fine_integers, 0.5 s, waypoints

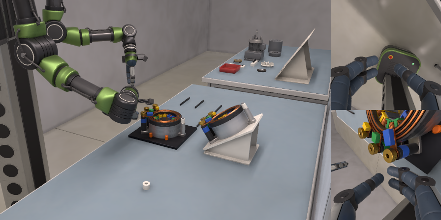R 407 -136 904, 3 75 -66, -3 -66 -75, 6, tips 0 -12 145, 12 11 147, -12 11 147. L 362 258 892, 0 0 -100, 22 -98 0, 26, tips 0 22 146, 12 -21 147, -12 -21 147. Base. Camera 524 -1247 1365, 0 92 -38, 100 0 0
40746,-13603,90374,-22904,485,-245,577,0,-1203,14540,1151,1062,14673,-1151,1106,14651,36231,25843,89232,31201,3431,-11,2575,0,2213,14551,1152,-2083,14674,-1152,-2063,14660,0,0,0

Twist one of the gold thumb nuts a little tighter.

41386,-13682,92585,-25956,232,168,2571,0,-2203,14540,1152,2062,14673,-1152,2106,14651,36228,25863,89223,31197,3431,-12,2566,0,2171,14510,1151,-2055,14654,-1152,-2070,14716,-10,-8,3
